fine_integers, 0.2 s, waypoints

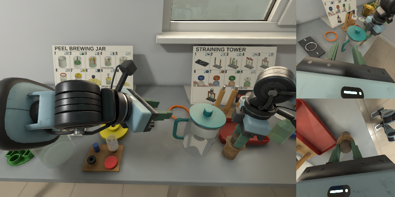R 495 -294 96, 0 0 -100, -93 36 0, 33. L 500 -35 222, 50 -72 -48, -82 -57 0, 44. Base. Camera 226 0 468, 79 0 -61, 0 -100 0
49501,-29388,9568,17762,-25907,23,3301,50004,-3499,22214,20915,-10914,12359,4389,0,0,0

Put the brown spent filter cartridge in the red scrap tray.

49409,-29274,14339,17787,-25946,-44,115,49984,-3492,22232,20945,-10955,12383,4389,20,11,0
